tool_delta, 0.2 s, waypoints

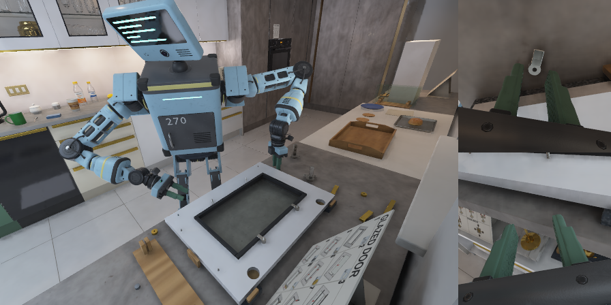R -230 572 704, 91 37 -19, -21 0 -98, 40. L 217 572 904, 0 100 0, 31 0 -95, 26. Base. Camera 610, -2 47 88, 100 5 0

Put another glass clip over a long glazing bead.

R501500500500499500500 L499500521500500498500 B500500500
